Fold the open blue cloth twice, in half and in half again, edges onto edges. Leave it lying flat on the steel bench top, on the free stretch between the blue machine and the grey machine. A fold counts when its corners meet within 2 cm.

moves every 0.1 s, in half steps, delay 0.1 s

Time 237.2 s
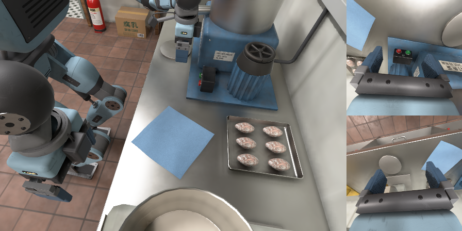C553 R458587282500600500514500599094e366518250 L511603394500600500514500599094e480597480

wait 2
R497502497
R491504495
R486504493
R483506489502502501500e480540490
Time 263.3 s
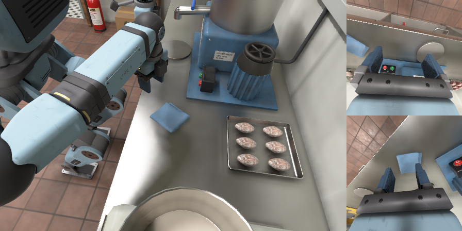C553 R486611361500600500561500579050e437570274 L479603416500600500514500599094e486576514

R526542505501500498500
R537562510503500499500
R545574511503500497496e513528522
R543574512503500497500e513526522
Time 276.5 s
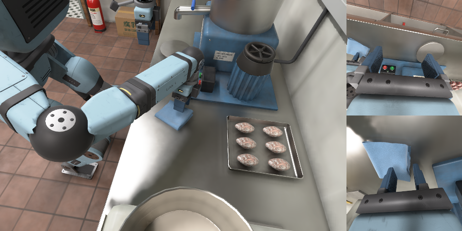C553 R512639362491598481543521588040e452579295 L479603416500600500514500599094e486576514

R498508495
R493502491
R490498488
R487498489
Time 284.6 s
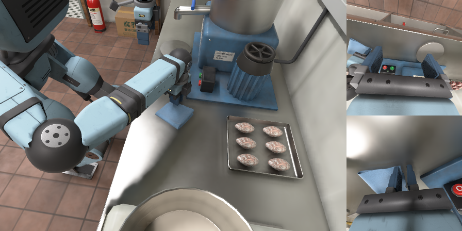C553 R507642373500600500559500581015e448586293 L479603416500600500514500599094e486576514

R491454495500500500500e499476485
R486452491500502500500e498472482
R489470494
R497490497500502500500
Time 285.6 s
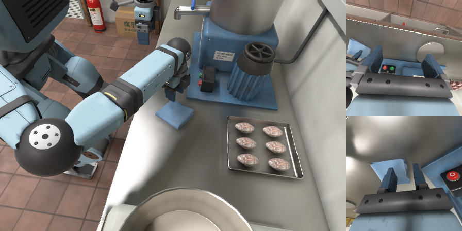C553 R505633371500600500560500580040e448581290 L479603416500600500514500599094e486576514

R476464472
R463444456500502500500
R455432449
R457434450500502500500
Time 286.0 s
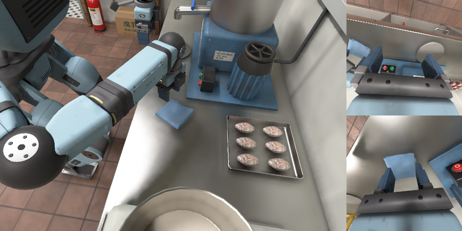C553 R499624364500600500560500580050e443578283 L479603416500600500514500599094e486576514

R461444456
R470456465
R479468475
R489484485e489484485
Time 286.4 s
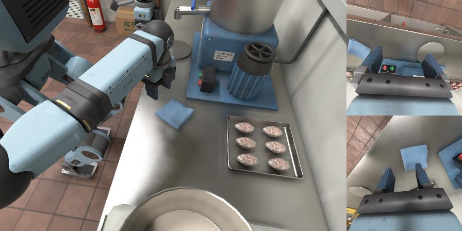C553 R492612355500600500561499579050e436572273 L479603416500600500514500599094e486576514

hold
hold
hold
R506514513495502502496
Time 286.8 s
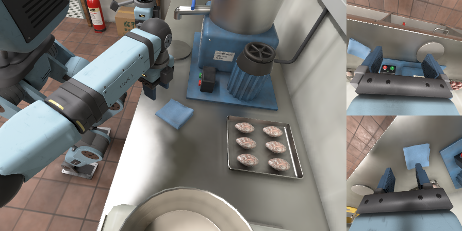C553 R491611354500600500561500579050e434570271 L479603416500600500514500599094e486576514

R514530526492502505500
R521544540488500508500
R526554546485500511496
R525558548485500511500
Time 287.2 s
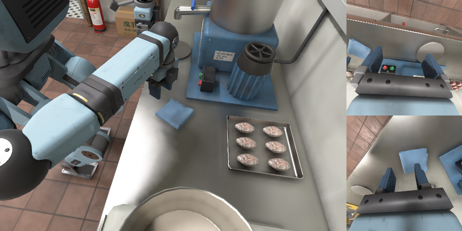C553 R494618361495600493561509579042e440573278 L479603416500600500514500599094e486576514

R525560548485500511496
R522558544486500510500
R518556537488500508496
R512552524493500506500e519516539
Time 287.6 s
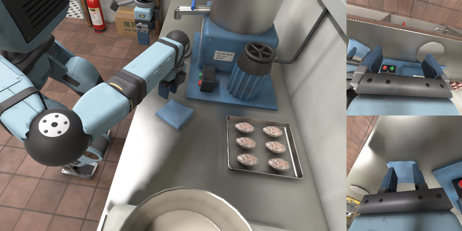C553 R499631371486597482560523577034e451578293 L479603416500600500514500599094e486576514

R504548512497500503496
R500534504
R500522500498500499496
R501510498
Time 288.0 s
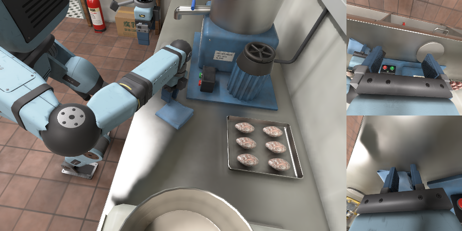C553 R500640373484597479559526576026e454582299 L479603416500600500514500599094e486576514

R500502500500500500496
L500500500
R500500500
R500500500501500498496
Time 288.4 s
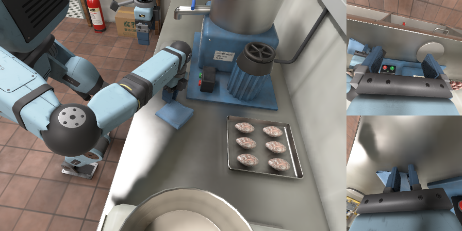C553 R500641373484596479559527576022e454583300 L479603416500600500514500599094e486576514

R498502499
R496502499502498501496
hold
R498502499500500500496
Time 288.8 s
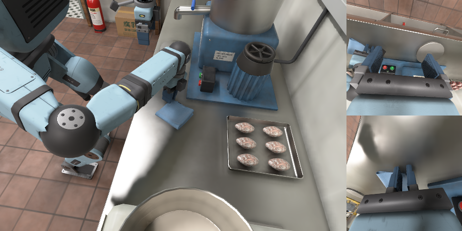C553 R500641373484597480559526577014e453583299 L479603416500600500514500599094e486576514

hold
R500500500500500500497
hold
R501500498500500500497
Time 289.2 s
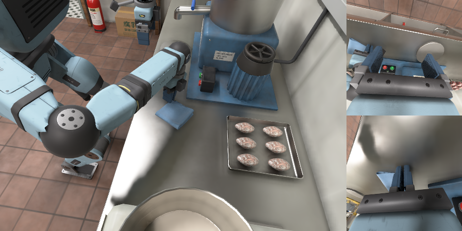C553 R500642373484597480559526577005e453583299 L479603416500600500514500599094e486576514

hold
R500500500
hold
R500494500
R502484501500500500506
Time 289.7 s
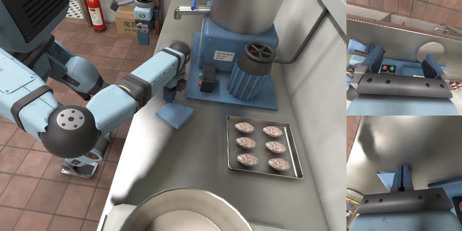C553 R500641373484597480559526577002e453583299 L479603416500600500514500599094e486576514

R505480498
R510484495
R513494494
R510506495
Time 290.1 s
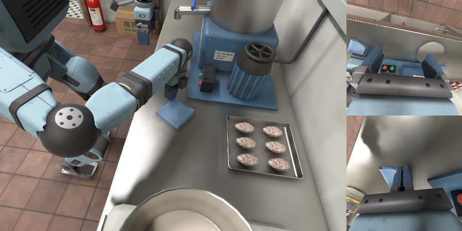C553 R501638372484597480559526577002e453581299 L479603416500600500514500599094e486576514

R506516496
R501520498
R500514500
hold
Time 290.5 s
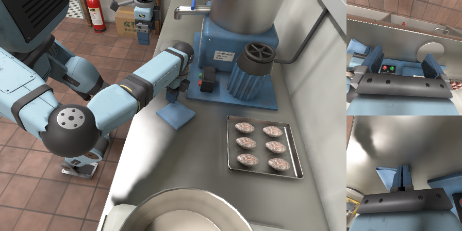C553 R502641371484597479559526577002e453582299 L479603416500600500514500599094e486576514

hold
R500498500502502501512
R500498500502502501522
R500498500
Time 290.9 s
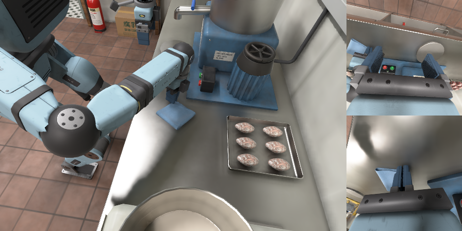C553 R503641371484597480560525576002e453583299 L479603416500600500514500599094e486576514

R500496500500500500528
R502484501
R506474500497502501508
R513474488493512506500e511480506
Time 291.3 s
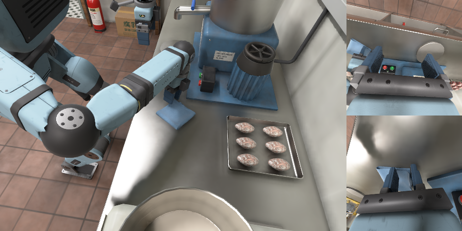C553 R503639372484597480560525576040e453582299 L479603416500600500514500599094e486576514

R520480475490522509500
R521492472488526510500
R518502475489524511500e509488510
R512502485495516507500e510486508
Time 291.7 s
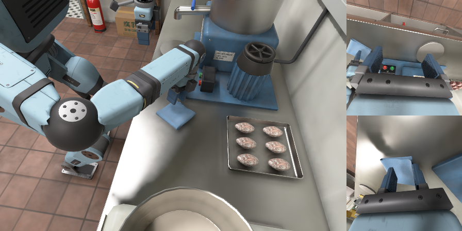C553 R507636367474594476569535563040e455579301 L479603416500600500514500599094e486576514

hold
hold
R498500499
R499500497501498498525
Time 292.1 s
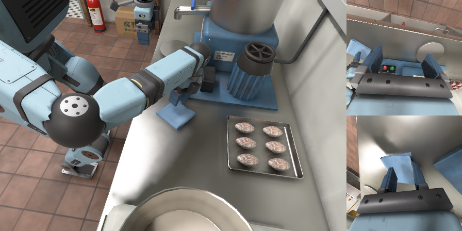C553 R508636365471593477571537560040e456577301 L479603416500600500514500599094e486576514

R499492497501498496500
R497484497502498494500
R499488497502500494500
hold
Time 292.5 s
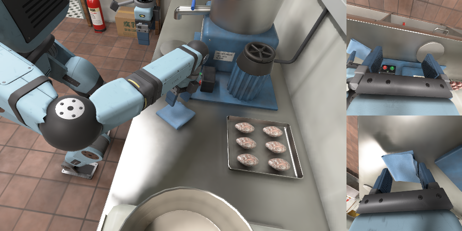C553 R507634365474594477571534561065e456577300 L479603416500600500514500599094e486576514

hold
R500500500
hold
R500500500503498497496
R500502500507496492500
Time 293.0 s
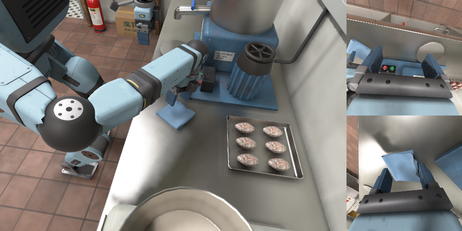C553 R507633365475594478572533561065e455576299 L479603416500600500514500599094e486576514

R499504502512496485500
R499504504518494479496
R499504504524494475500
R500502504524492475496
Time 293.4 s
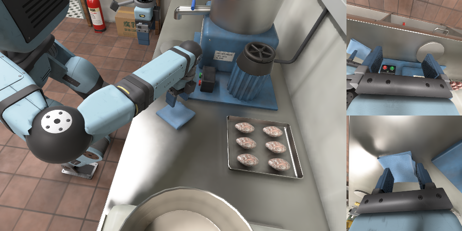C553 R507634365488599488573517567057e452578294 L479603416500600500514500599094e486576514

R501502503522492476500
R499502502520494480497
R499500502516496485500
R499502502513496488500
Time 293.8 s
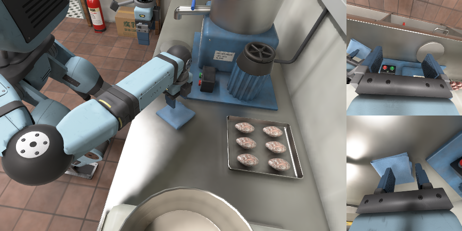C553 R507634366505600504570493571050e445580286 L479603416500600500514500599094e486576514

R499502502509498493500
hold
R500500500501500498500
hold
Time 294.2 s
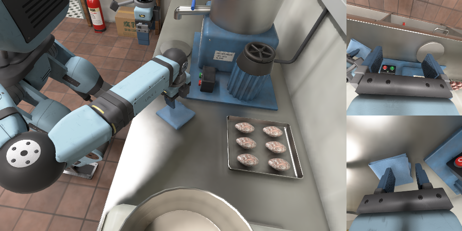C553 R507635366509599510569486572050e442582283 L479603416500600500514500599094e486576514

hold
R503500497496498505500
R508500496490494509500e520486516
R513500494486490514500
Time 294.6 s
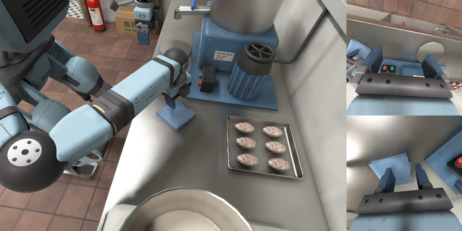C553 R508635366507599508568489573050e442582283 L479603416500600500514500599094e486576514

R514500492484488515500
R514500492481488516500
R515500493481488516500
R515502493482490515500
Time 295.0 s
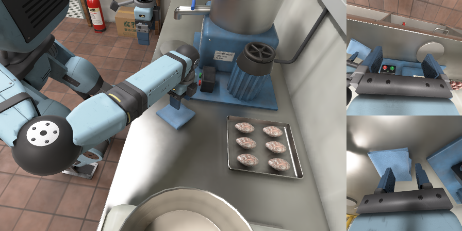C553 R511635364496600495561507579050e448578289 L479603416500600500514500599094e486576514

R514506492482490513500
R509516493486492510500
R505526493490494505500
R503526497495498502500
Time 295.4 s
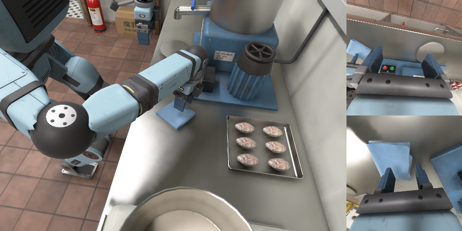C553 R513637363488598483555521581050e453577296 L479603416500600500514500599094e486576514

R501520498
R495510496
R491500490
R488496487
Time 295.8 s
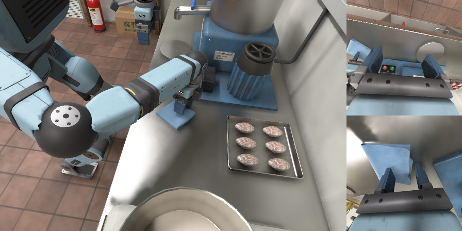C553 R513641362487597481554523581050e453579297 L479603416500600500514500599094e486576514

R488496487e492490482
R488498493
R489498502
R488500508
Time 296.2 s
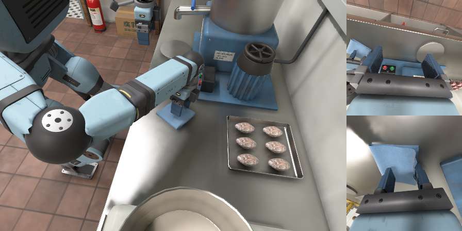C553 R510640360487597481554523581050e452577294 L479603416500600500514500599094e486576514

R488500508
R488498508
R491498507
R491498507
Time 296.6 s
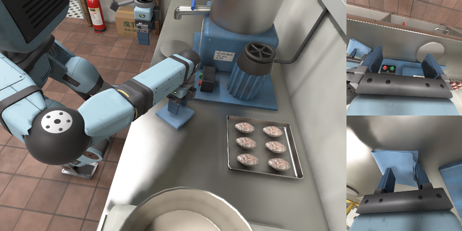C553 R508640361487597481554523581050e452578293 L479603416500600500514500599094e486576514

R492500505
R497500503
hold
hold
hold
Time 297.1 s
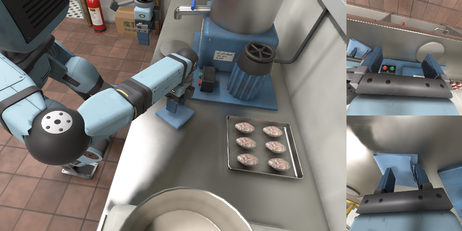C553 R506640362487597481554523581050e451578293 L479603416500600500514500599094e486576514

R509502510503492497496
R517502517506488496500
R523504513505492498500
R525506503503498499496
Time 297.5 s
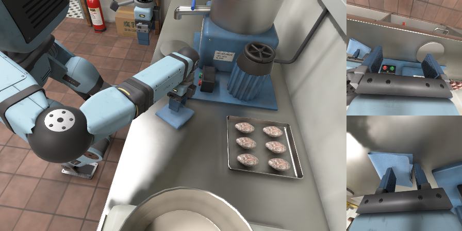C553 R509640365490598483550520584046e452578295 L479603416500600500514500599094e486576514

R522506498
R517506496500500500496
R508504495
R501502496500500500496
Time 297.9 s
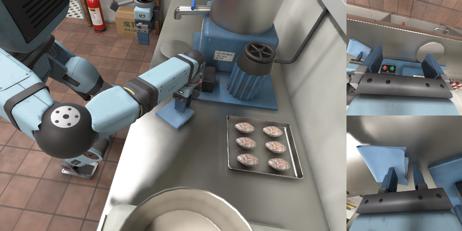C553 R513642364490598484550519585038e453579297 L479603416500600500514500599094e486576514

R499500497
R496500499500500500496
R496500499
R499500497500500500496
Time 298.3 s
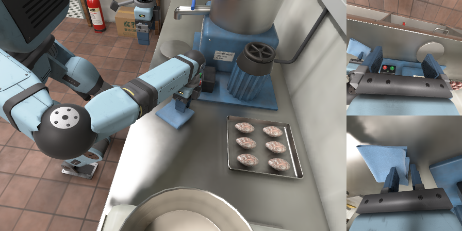C553 R513642364490598484550519585030e453579296 L479603416500600500514500599094e486576514

hold
R498500499500500500496
R494500504
R491500507498500499496
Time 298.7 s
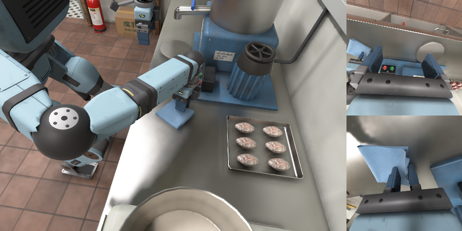C553 R513642364490598484550519585022e453579296 L479603416500600500514500599094e486576514

R488500508
R489500507500500500496
R489500507
R491498507500500500496
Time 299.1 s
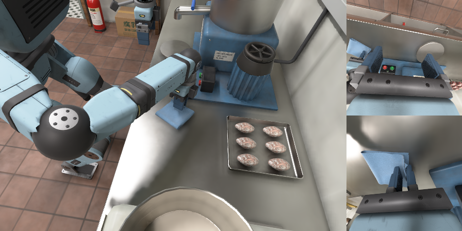C553 R510642365490598483550519584014e453579296 L479603416500600500514500599094e486576514

R494498504
hold
hold
R497502501502500501500
R495502502
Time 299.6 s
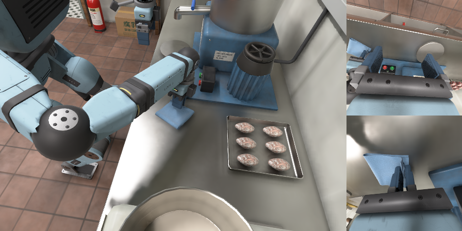C553 R509641366490598483550519584009e453579296 L479603416500600500514500599094e486576514

R494500504
R494500504
hold
hold
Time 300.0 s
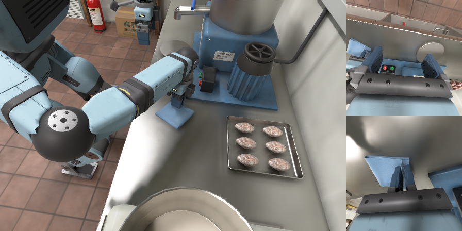C553 R508641367490598484550519585009e452580296 L479603416500600500514500599094e486576514

R500500500500500500497
hold
hold
hold
R499500502500500500497
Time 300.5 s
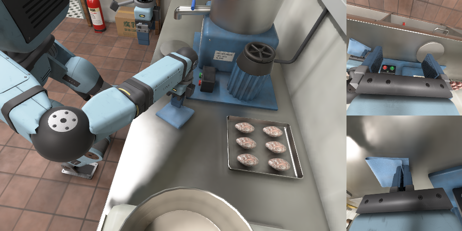C553 R508641367490598484550519585004e452580296 L479603416500600500514500599094e486576514

hold
hold
R500502500500500500506
hold
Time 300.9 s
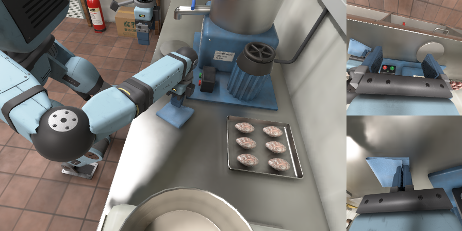C553 R508641367490598484550519585003e452580296 L479603416500600500514500599094e486576514

hold
hold
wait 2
R498492499e501486496
R497482501e500484494
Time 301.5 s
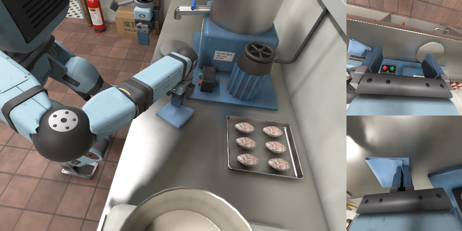C553 R508641367490598484550519585003e452580296 L479603416500600500514500599094e486576514

R497482503
R493488506
R493498506
R496508505
